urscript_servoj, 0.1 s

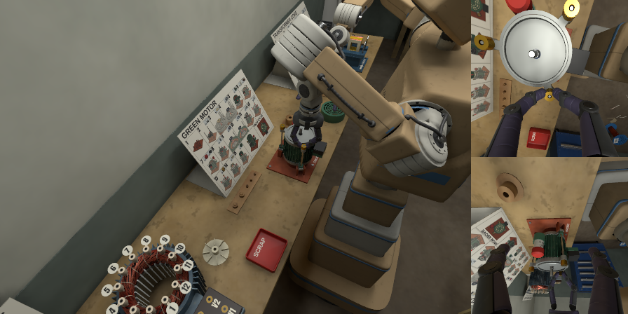R joints 108 45 -112 131 -42 3 1, 312 -117 181, 5 54 -84, -100 9 0, 126, tips 0 -75 146, 0 74 147. L joints 128 4 -122 125 -46 15 -139, 281 105 171, 0 -1 -100, -97 -24 0, 8, tips 0 12 147, 0 -12 148. Torso joints 541. Base. Camera 124 745 862, 38 -54 -76, -87 -48 -9
servoj([1.8786, 0.7865, -1.9571, 2.2878, -0.7293, 0.0439, 0.0134]) # right
rq_move(0) # right
set_thumb([0.000, -0.075, 0.146]) # right
set_index([0.000, 0.074, 0.147]) # right
servoj([2.2329, 0.0625, -2.1345, 2.1756, -0.7982, 0.2672, -2.4343]) # left
rq_move(240) # left
set_thumb([0.000, 0.012, 0.147]) # left
set_index([0.000, -0.012, 0.148]) # left
set_torso([0.541])
set_base([0.000, 0.000, 0.0000])

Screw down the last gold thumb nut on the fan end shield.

servoj([1.8787, 0.7854, -1.9569, 2.2885, -0.7294, 0.0428, 0.0147]) # right
rq_move(1) # right
servoj([2.2454, 0.0487, -2.1496, 2.1811, -0.7845, 0.2679, -2.7016]) # left
rq_move(255) # left
set_thumb([0.000, 0.010, 0.146]) # left
set_index([0.000, -0.003, 0.145]) # left
set_base([0.000, 0.000, -0.0001])
